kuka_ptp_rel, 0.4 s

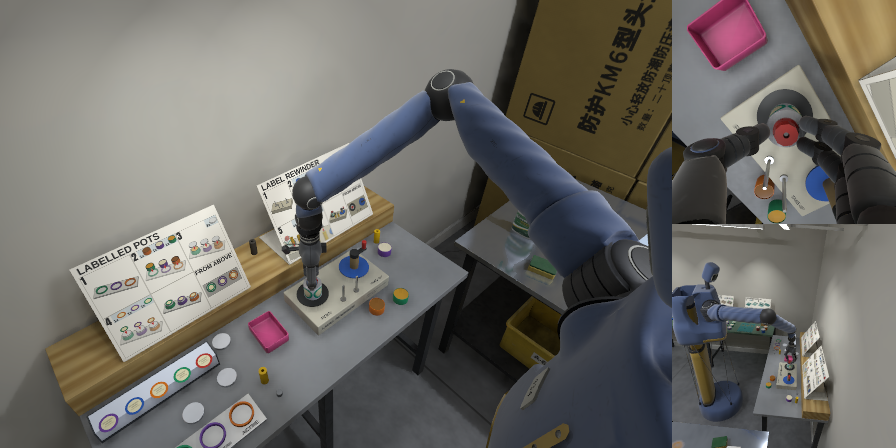R joints 107 44 -137 98 -54 6 -162, 772 -401 140, 2 -1 -100, 54 -84 2, 36, tips 0 -30 177, 15 29 178, -15 29 178. Torso joints 838. Base. Camera 279 354 1155, 35 -67 -66, -88 -47 0

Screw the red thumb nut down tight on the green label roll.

PTP_REL {A1 -0.59, A2 0.34, A3 0.99, A4 -0.11, A5 -0.69, A6 -0.36, A7 -0.30}
GRIP(25.6)
SET_thumb({thumb_x 0.0, thumb_y 5.3, thumb_z 0.1})
SET_index({index_x 0.0, index_y -5.8, index_z 0.0})
SET_middle({middle_x 0.0, middle_y -6.1, middle_z 0.1})
SET_torso({t1 1.2})
